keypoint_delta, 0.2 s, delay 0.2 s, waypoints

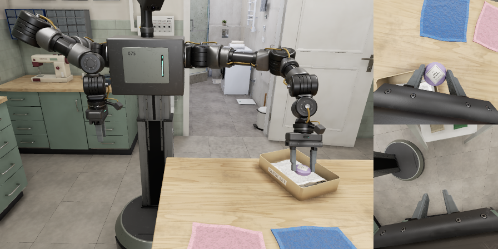R -335 460 957, 0 100 0, 6 0 -100, 35. L 406 495 788, -2 91 -42, -100 0 6, 52. Camera 632, 0 39 92, 100 -1 0

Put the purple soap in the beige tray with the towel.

R500500500501500499501500499 L541504597508501502490502502
